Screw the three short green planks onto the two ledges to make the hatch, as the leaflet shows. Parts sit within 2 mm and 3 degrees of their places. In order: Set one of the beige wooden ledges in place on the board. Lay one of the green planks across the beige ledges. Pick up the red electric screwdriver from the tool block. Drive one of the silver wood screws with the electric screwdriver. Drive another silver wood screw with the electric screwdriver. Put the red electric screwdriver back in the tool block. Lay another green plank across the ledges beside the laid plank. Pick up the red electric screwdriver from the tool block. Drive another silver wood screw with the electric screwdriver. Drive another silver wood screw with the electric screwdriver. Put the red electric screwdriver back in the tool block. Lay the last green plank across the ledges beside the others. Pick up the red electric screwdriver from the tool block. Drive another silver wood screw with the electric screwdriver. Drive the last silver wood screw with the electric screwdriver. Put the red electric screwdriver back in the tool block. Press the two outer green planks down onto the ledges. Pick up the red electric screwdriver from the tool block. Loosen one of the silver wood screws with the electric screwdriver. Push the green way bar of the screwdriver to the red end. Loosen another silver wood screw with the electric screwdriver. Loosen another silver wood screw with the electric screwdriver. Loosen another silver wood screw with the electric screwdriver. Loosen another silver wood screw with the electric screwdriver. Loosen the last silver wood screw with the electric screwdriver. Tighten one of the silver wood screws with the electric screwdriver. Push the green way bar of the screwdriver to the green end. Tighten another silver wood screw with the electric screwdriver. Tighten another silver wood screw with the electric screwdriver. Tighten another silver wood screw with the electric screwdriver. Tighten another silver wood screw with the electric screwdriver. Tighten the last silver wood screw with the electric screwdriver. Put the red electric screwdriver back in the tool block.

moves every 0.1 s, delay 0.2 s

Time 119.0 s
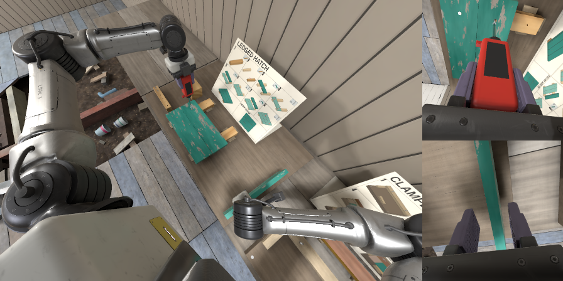C568 R534643248524596517556500417042e601577230 L473613362507599489583500556042e394566336 E541568

L500502501
L501502501
L501502501
hold
hold
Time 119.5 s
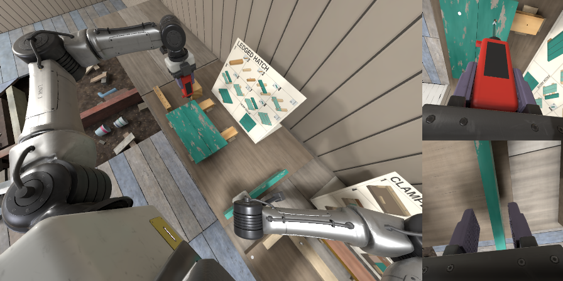C568 R534643248524596517556500417042e601577230 L473613362508599489583500556042e394566336 E541568

hold
hold
hold
hold
hold
